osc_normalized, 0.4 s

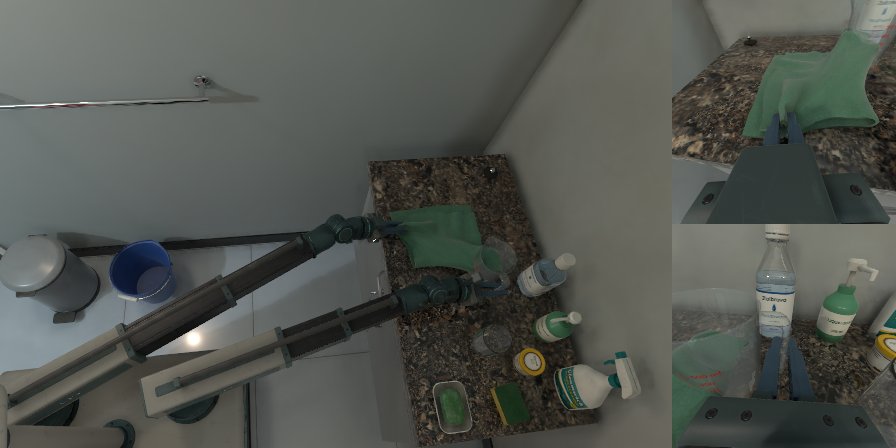R 227 -1046 935, 2 -96 -29, -100 -1 -2, 9. L 465 -797 896, 18 -87 -46, -98 -20 1, 9. Camera -75 -442 2075, 43 -12 -90, -11 -99 7

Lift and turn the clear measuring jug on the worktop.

[-0.001, 0.001, 0.002, 0.000, 0.000, 0.000, 0.89, 0.027, 0.030, 0.000, 0.000, 0.000, 0.000, 0.90]
